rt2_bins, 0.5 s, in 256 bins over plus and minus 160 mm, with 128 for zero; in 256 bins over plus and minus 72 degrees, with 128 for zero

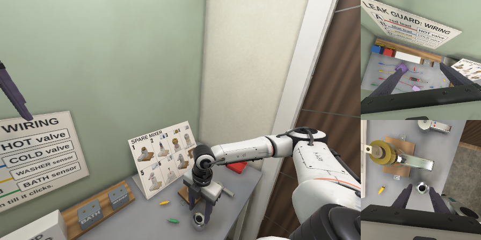R 311 -347 58, 0 0 -100, -100 -3 0, 59. L 567 63 459, 31 -8 -95, 33 -93 19, 128. Base. Camera 136 -66 556, 66 -67 -33, -71 -70 0

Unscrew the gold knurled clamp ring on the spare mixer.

0 160 99 196 128 128 79 138 128 128 128 128 128 128 0 128 128 128
